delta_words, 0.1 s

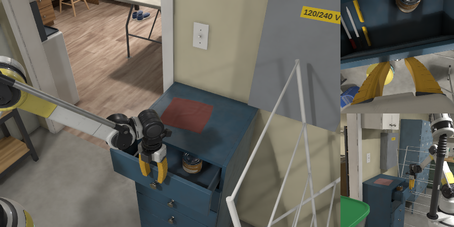R -70 890 699, 0 100 0, 87 0 -50, 44. Camera 982, -1 64 77, 100 1 0

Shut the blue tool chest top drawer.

R right 26 away 44 tipaway 0 close 1
